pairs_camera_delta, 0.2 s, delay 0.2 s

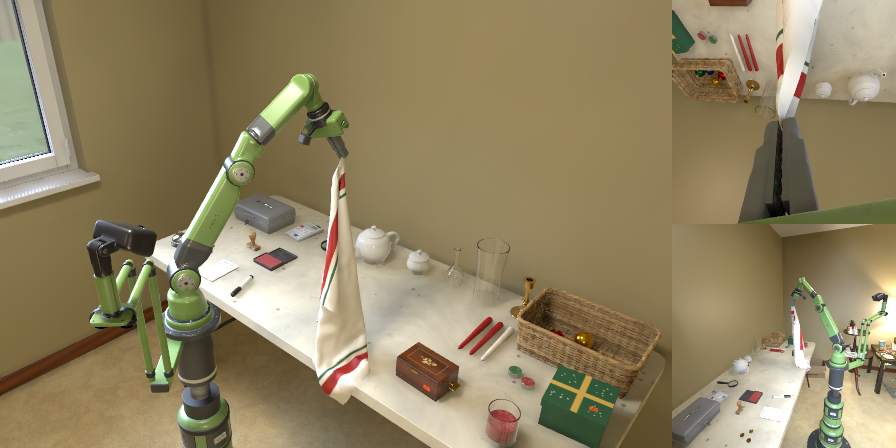R 25 -183 1542, 45 71 55, -77 0 63, 2. Camera 1153, 0 -89 -45

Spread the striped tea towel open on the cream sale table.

position x=+6 y=-35 z=-19 rotation rx=+11.8 ry=+13.3 rz=-1.6 grip=+2
